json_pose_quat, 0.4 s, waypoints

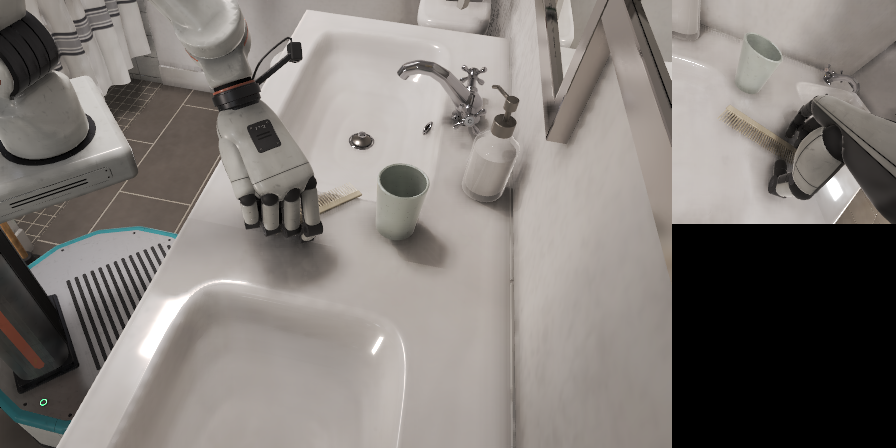R 325 -460 -3, 0 -1 -100, 2 -100 1, 28, tips 23 32 154, 23 101 155, 9 62 105, -14 57 94, -31 55 85. Camera 89 -934 588, 38 55 -75, 84 -53 4
{"arm": {"position": [0.325, -0.460, -0.003], "rotation": [0.003, 1.000, 0.010, 0.000], "gripper": 0.028, "thumb": [0.023, 0.032, 0.154], "index": [0.023, 0.101, 0.155], "middle": [0.009, 0.062, 0.105], "ring": [-0.014, 0.057, 0.094], "little": [-0.031, 0.055, 0.085]}}

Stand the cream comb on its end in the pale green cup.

{"arm": {"position": [0.325, -0.459, -0.005], "rotation": [-0.001, 1.000, 0.011, -0.002], "gripper": 0.019, "thumb": [0.024, 0.039, 0.154], "index": [0.023, 0.097, 0.157], "ring": [-0.015, 0.057, 0.095], "little": [-0.030, 0.055, 0.086]}}
